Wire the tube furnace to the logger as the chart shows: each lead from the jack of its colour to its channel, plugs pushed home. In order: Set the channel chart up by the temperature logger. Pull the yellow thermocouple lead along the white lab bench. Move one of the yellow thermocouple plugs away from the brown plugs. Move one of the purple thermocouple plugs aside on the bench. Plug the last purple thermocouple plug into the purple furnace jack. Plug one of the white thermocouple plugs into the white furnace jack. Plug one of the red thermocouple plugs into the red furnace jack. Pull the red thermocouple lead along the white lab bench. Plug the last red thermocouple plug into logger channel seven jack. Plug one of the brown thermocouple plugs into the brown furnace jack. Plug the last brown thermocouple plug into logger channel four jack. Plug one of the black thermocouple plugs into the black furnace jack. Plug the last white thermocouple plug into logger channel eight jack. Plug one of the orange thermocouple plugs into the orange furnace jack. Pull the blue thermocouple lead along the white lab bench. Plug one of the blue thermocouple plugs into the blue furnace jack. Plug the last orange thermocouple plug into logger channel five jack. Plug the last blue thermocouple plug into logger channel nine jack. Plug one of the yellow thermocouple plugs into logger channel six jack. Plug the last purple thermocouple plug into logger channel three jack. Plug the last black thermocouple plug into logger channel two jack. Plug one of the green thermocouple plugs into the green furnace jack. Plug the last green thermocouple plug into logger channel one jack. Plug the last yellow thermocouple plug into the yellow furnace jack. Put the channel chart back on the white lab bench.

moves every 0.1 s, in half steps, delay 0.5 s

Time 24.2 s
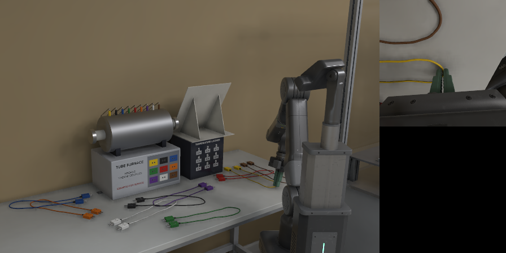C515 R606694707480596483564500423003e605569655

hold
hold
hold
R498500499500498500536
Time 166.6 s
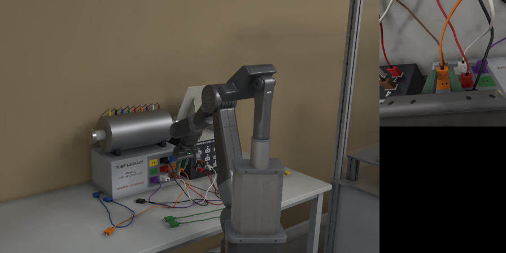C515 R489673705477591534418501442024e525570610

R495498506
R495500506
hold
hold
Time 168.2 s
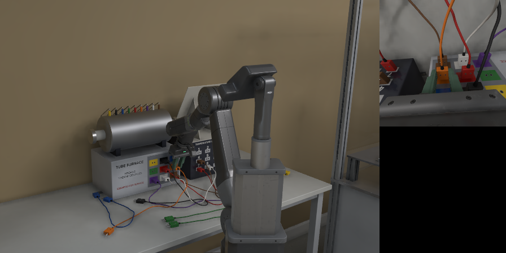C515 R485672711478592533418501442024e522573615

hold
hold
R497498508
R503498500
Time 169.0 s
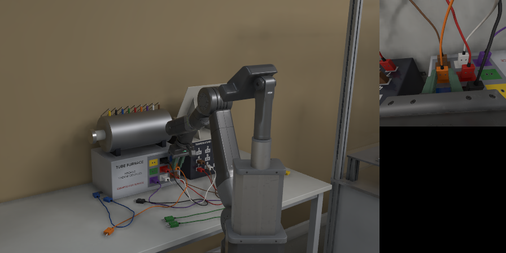C515 R485673711478592532419500442024e522573615

R504498498
hold
hold
R504498498500500500514
R505498496500500500510
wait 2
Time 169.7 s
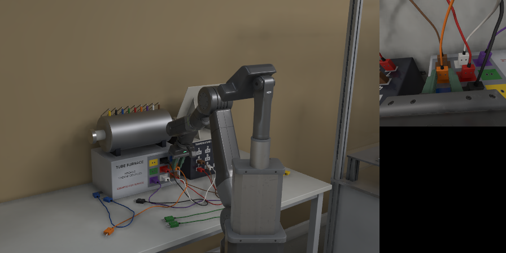C515 R485673711476591533419500442024e523572615

hold
R501498498
R502492497
R506482492500498500500
R511462481500496500500
R517440470498492499500
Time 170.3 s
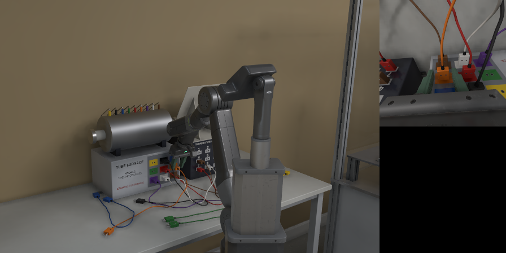C515 R486673711476591533419500442034e523572614

R510432445498482499500
R495436415497470498500
R475458391496458495500
R458486384495452494500
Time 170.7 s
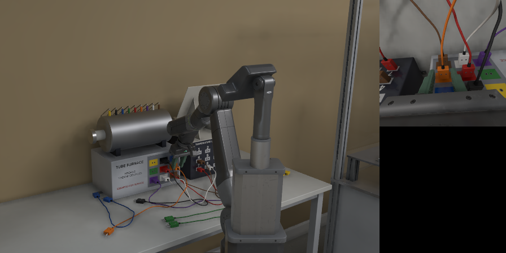C515 R486670710476591533419500441034e524571612

R445508384493450493485
R440518388495450494500
R438522387495450494500
R440520385496450492500
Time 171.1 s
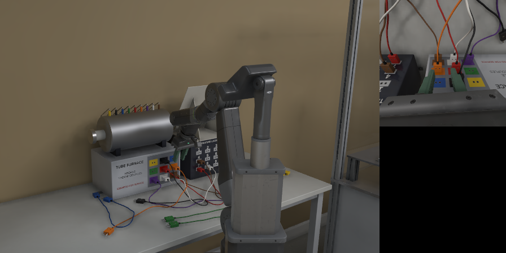C515 R487657696473592528430501429034e531565598

R438518387497450493500
R439518390497448493500
R441520391497448493500
R441522391499450492500
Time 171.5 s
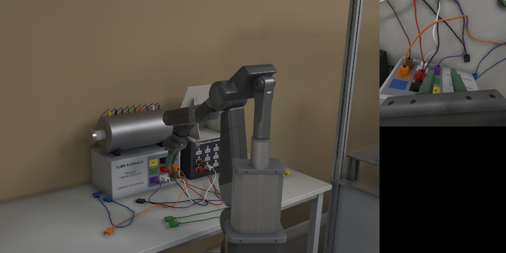C515 R475659672470594514460501409034e532563589

R439526390499450492500
R435528392500450493500
R436534397502452494500
R442542402502454494500
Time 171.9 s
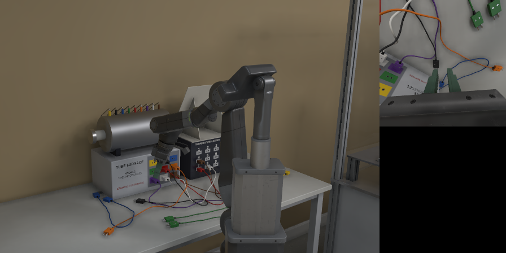C515 R462663649473596502496501400019e530563584

R454550420501460496500
R469554448500470497500
R484550471500480497500
R495538487501488498500
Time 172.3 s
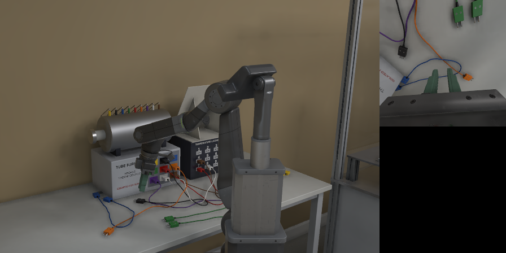C515 R449668626479598494531501405019e524563581

R499522494500494500500
hold
hold
hold
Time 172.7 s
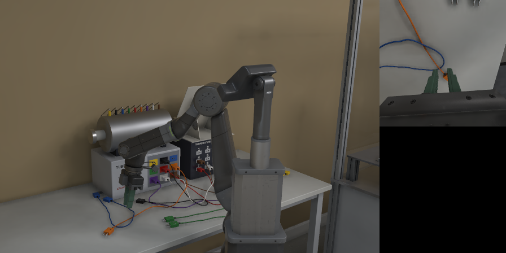C515 R440679612485598490555500416019e514566581

hold
hold
R502500501
hold
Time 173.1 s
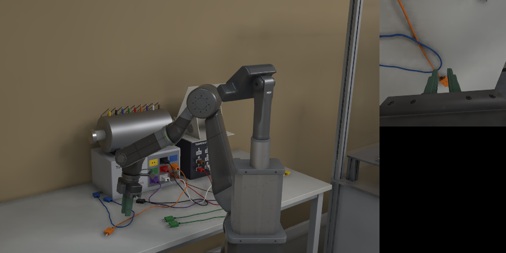C515 R440683610486599490558500419019e512567582

hold
R502498501
hold
R502500501
R502504501500504500500
R502510501500508500500
R499520502500514500500
R496528502500518500500
R494534501502518501500
R497536498500514503500
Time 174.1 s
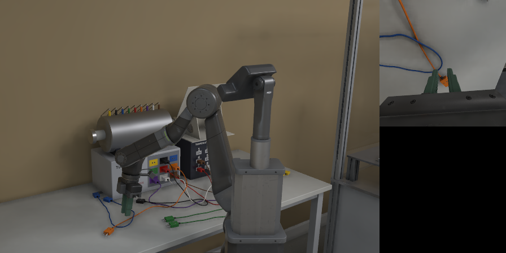C515 R440683611486599490557500418019e511567582

R498532499499508502500
R497522500
R498514499
R501510498
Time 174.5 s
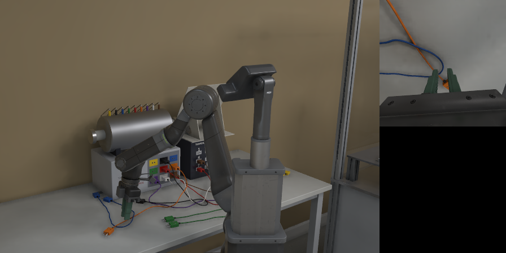C515 R439689611485599492547500412019e508568583

hold
hold
R500498500500500500481
hold
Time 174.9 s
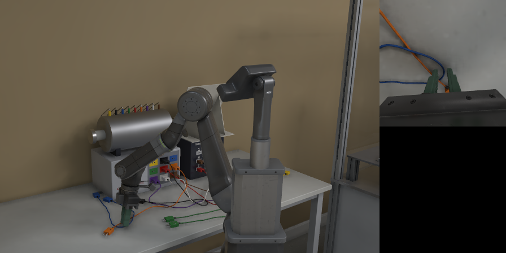C515 R438695611484598492544500410019e504570583

hold
hold
hold
hold
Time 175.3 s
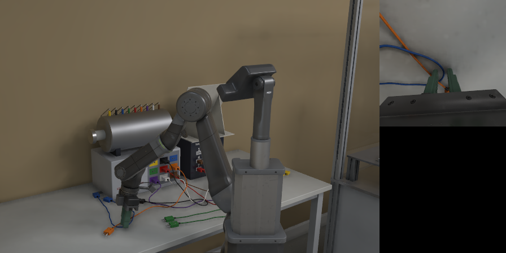C515 R438695611484598492544500410019e503570584

hold
hold
R506500495
R509500487
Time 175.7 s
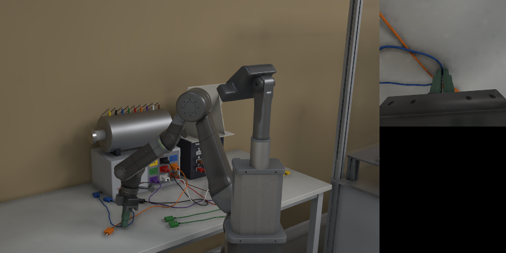C515 R438695611484598492544500410003e503570584

R520498475
R530498465
R535500451
R535500444
R538498441
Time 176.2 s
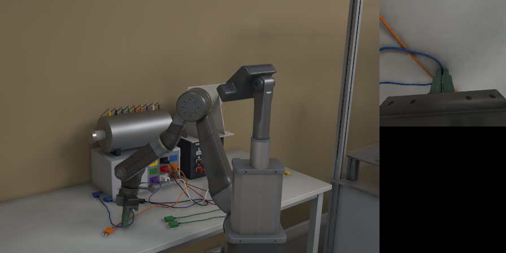C515 R439695609484598492544500410003e504570583

R539496442
R538496444
R538498446
R531498456
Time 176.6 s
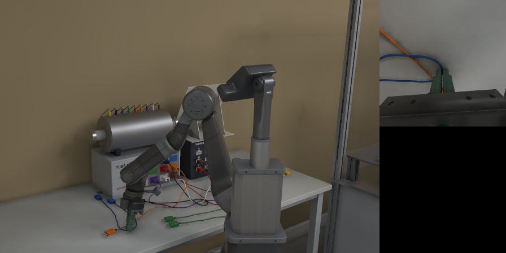C515 R445695600484598493544500410003e509567578

R524498466
R515502479
R511506488
hold
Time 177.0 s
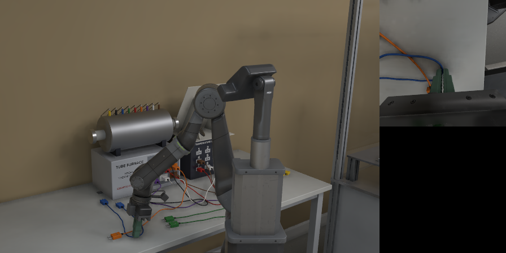C515 R453695588484598493544500410003e517565573

hold
hold
R500500500500500500536
hold
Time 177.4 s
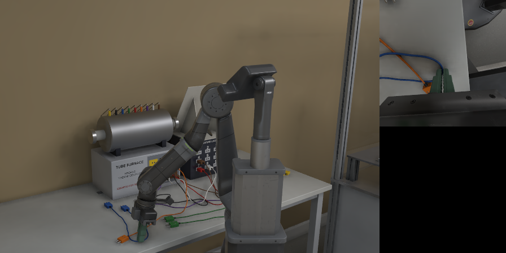C515 R457695583484598492544500410003e520564572

hold
hold
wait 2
R503496500
R504484501500502500500
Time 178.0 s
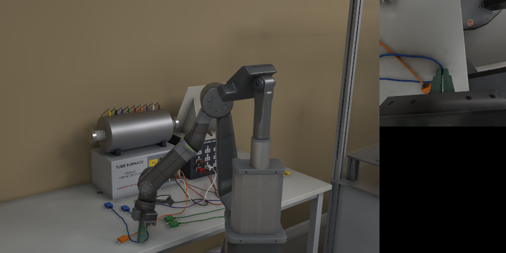C515 R457695582484598492544500410007e520564572

R504468505500504500500
R501444516499514504500
R498424533498526506500
R488418565497544510500
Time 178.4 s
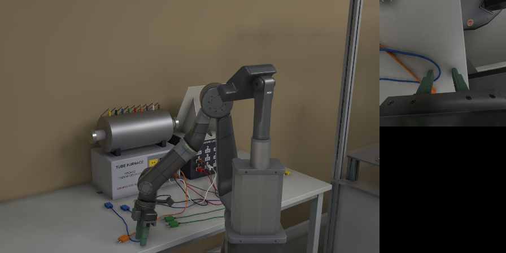C515 R457696582484598492544500410039e520564572

R473424596497560515500
R466436609497570518500
R465448610500574517500
R462456611504574518500
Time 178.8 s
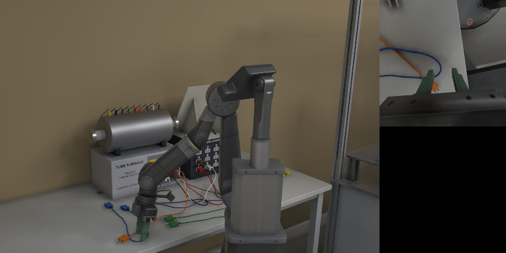C515 R457687584482598493537500407039e531562572

R460464611507574517500
R458476613510574517500
R457494612511572515500
R457528597511564513500
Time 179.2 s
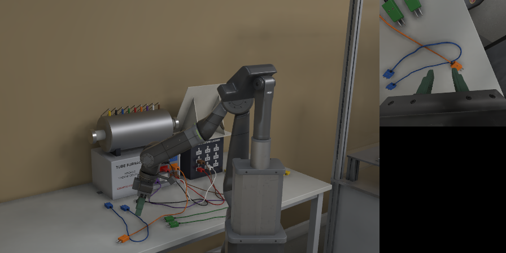C515 R451672604470595502494500400039e537561574

R460560577510552510500
R472572549507534507500
R485566524506516505500
R493548510503506502500
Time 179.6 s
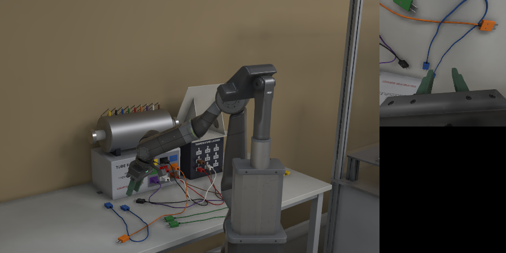C515 R443665628466591524443500418039e529562577

R497532505502502501500
R498516503
hold
hold
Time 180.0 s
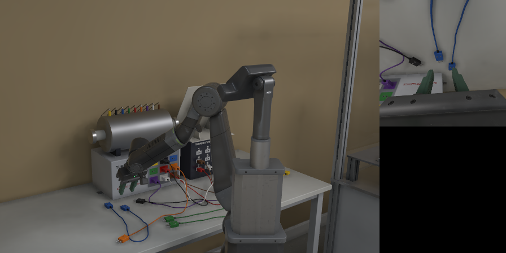C515 R435676642471587539419500441039e512567584

hold
R503502502500498500500
R503508507500496500500
R503518512500490500500
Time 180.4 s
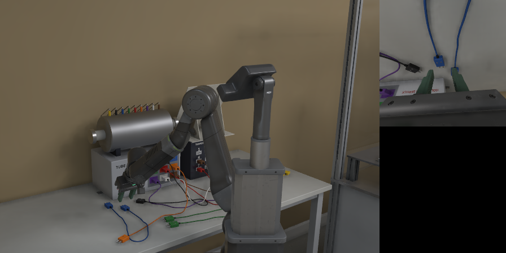C515 R434682643471587541418500442039e508569585

R504526515499486502500
R506534516499486502500
R504536515500490500500
R500532510500494500500
R498526506
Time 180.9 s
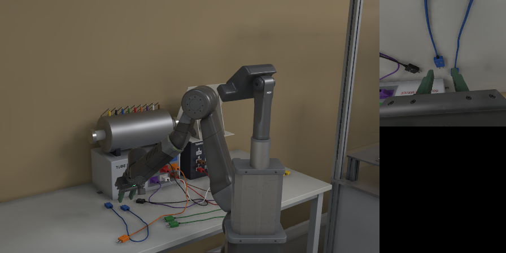C515 R434684644470587540420500440039e507569587

R499518504
R499510502
R500504500
hold
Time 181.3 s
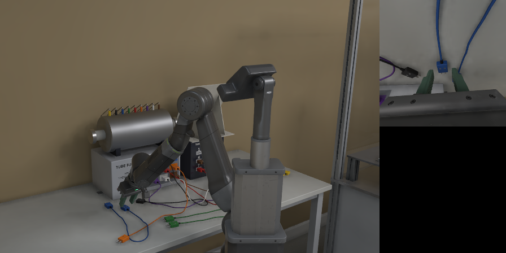C515 R435691647467587537426500433039e503572591

hold
R501498498500498500461
hold
hold
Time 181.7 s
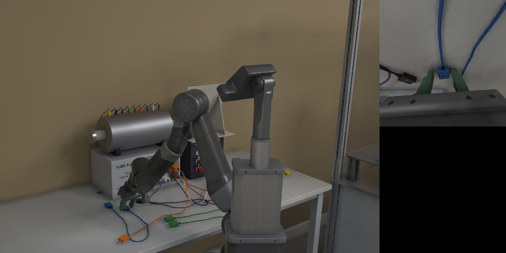C515 R434695648466587537426500433039e500573593

hold
hold
hold
hold
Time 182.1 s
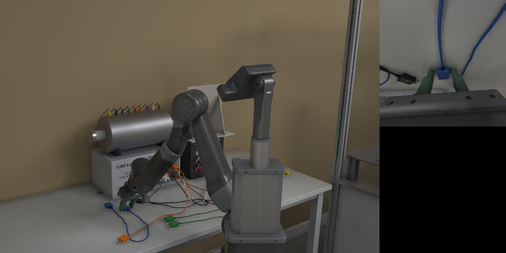C515 R434695648466587536426500432039e500573593

hold
R504486498
R506468495
R514440491502502501500
R521416488
R530394489
R540384496498502499500
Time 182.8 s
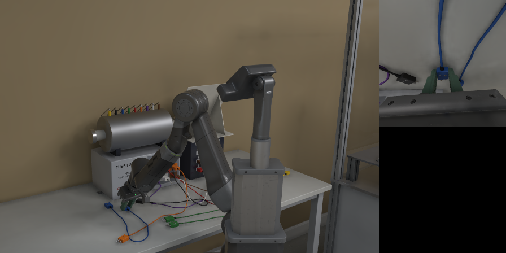C515 R434695648466587536426500432024e501573592

R558390515
R576406538498504499500
R590436560500506500500
R597462574501506498500
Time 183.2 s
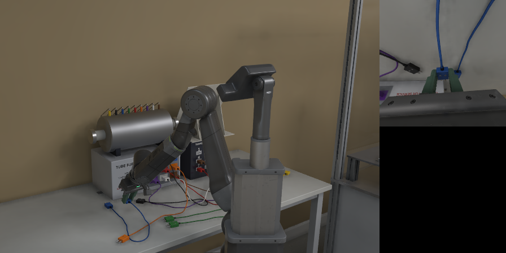C515 R437680646466586537426500433024e515566585

R600478587501506498500
R601484592501506498500
R600486597501506498500
R599488598501506498500
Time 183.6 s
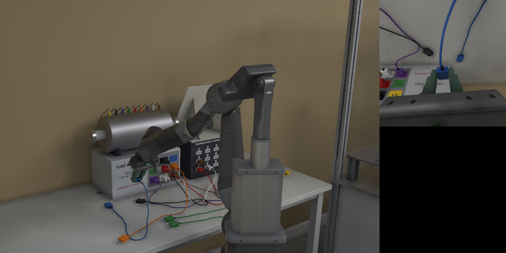C515 R450659651466587537425499434024e533562579

R600494601501506498500
R597504602501508498500
R574522600
R544534593501506498500
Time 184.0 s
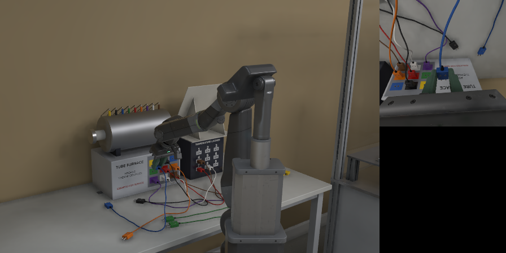C515 R471654668468587538423499437024e538561580

R506540578
R478536558500502500500
R473524537
R482510522
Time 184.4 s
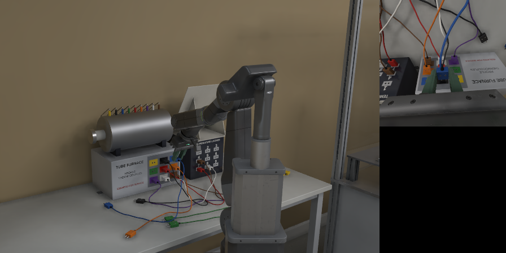C515 R491654689469586540420499440024e536563589

hold
R499498502
hold
hold
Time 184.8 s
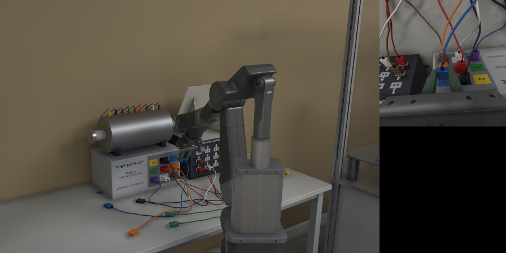C515 R490662704471587540419499441024e530567603

hold
hold
hold
R501498496
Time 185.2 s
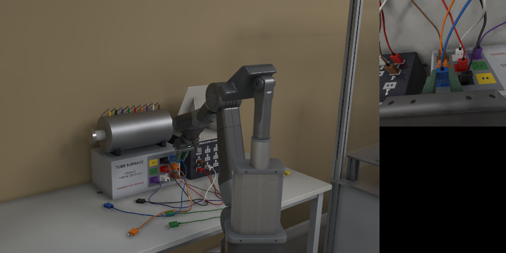C515 R489662706471587540419499441024e529567604

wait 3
R500500500
R497500500
R495500504
R493500507
R494500508
R497500508
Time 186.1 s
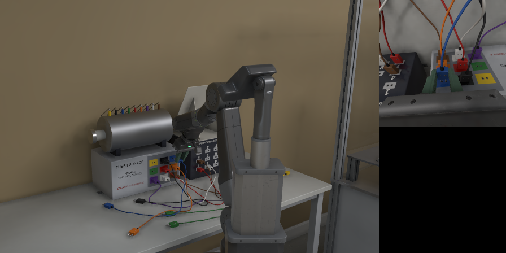C515 R489662706471587540419500441024e529567604

R497500508
R494500508
R493500510501500498500
hold
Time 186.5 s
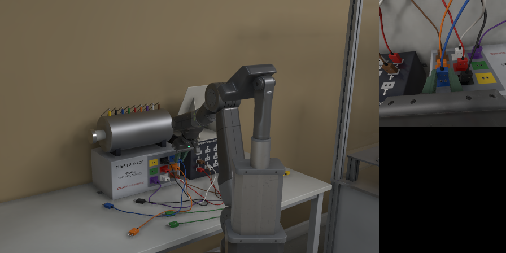C515 R487663707471587540419500441024e528568606

hold
hold
R500502500
R498502503
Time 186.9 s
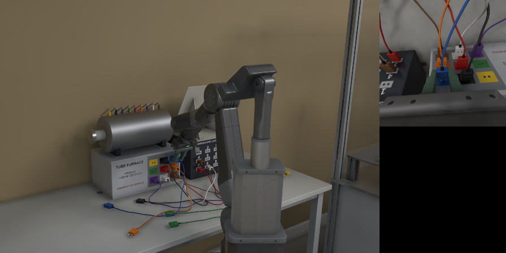C515 R486663709471587540419500442024e527568607

R495502506
R494502508
R492502511
R491502513
R490502515
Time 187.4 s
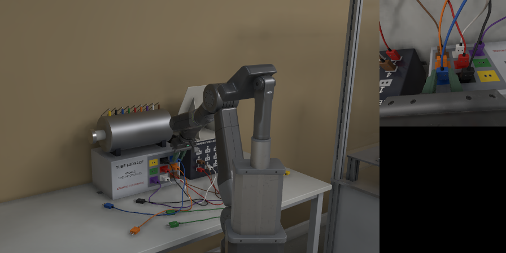C515 R486663710471587540419500441024e527569608

R491500513
R490500515
hold
hold
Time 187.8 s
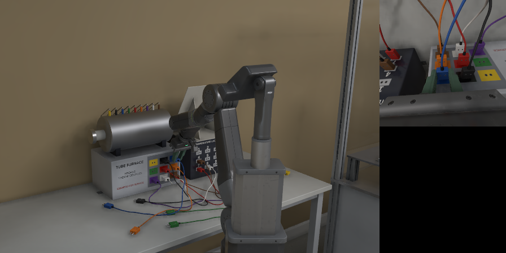C515 R485663711472587540419500442024e526569609

hold
R498500506
R504500498
R505500496503500502500
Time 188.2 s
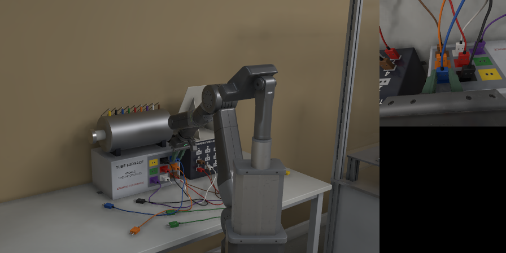C515 R485663711472588539419500442024e525570610

hold
hold
R502500497500500500515
hold
hold
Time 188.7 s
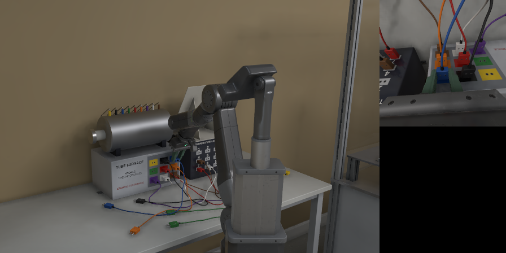C515 R485663711471587540419500442024e526569609

hold
hold
hold
R503492495
R506480492500498500500
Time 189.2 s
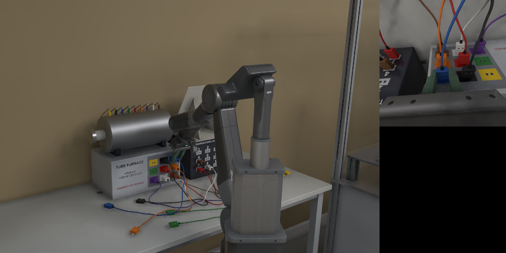C515 R485663711471587540419500442025e526569609

R511468474500490500500
R516458447500478500500
R519462415500462500500
R519476388500446500500
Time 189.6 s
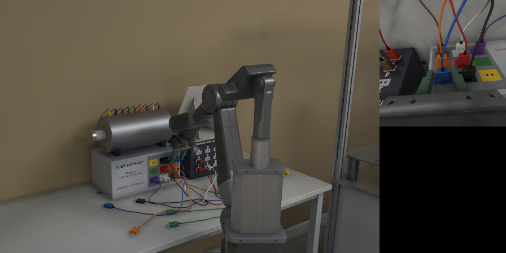C515 R485663711471587540419500442039e526569608

R515490373500436500500
R508500365499432502500
R504510365499432502500
R501518368498430499500
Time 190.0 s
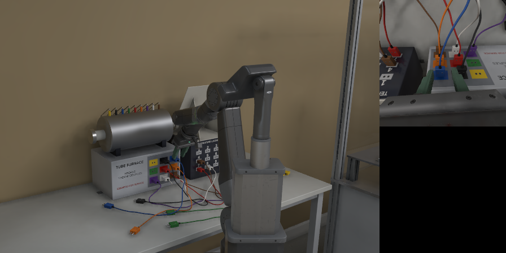C515 R488656700465587535429500430039e532565599

R498530368498430499500
R496544372497432500500
R492562391497442500500
R487582419500454500500
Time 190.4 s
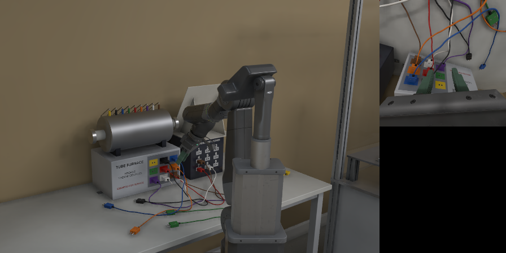C515 R490655673452586516469501405039e540562584

R485588450500468500500
R487578473498482499500
R489558487498492499500
R492536494
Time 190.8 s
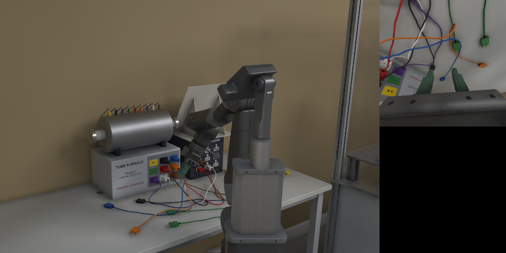C515 R489664647451587492516501401039e542561578

R495518497500498500500
hold
hold
hold
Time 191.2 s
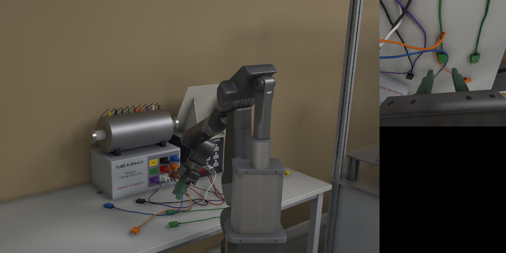C515 R486681640453587484532500405039e536562588

hold
hold
R502500501
hold
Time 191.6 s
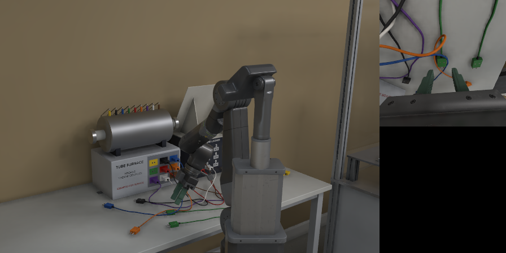C515 R485683640453587484533500405039e535563590

hold
R500498500
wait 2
R504488501
R507472500
R510446500499496502500
R506426495499490502500
R483426473500476500500
